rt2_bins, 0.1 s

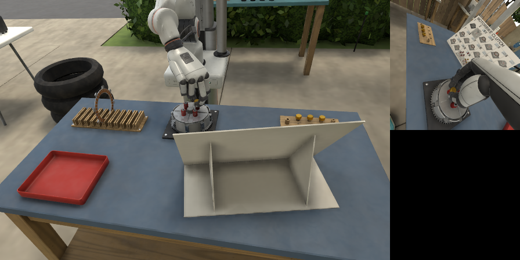R 505 129 104, 0 -1 -100, 66 75 -1, 11, tips 21 50 176, 34 81 178, 9 82 178, -15 61 79, -31 60 72. Base. Camera 1304 316 636, -75 -19 -64, -19 98 -7

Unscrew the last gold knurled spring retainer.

0 128 128 128 128 128 158 255 128 128 128 128 128 128 128 128 128 128 128 128 128 128 128 128 128 128
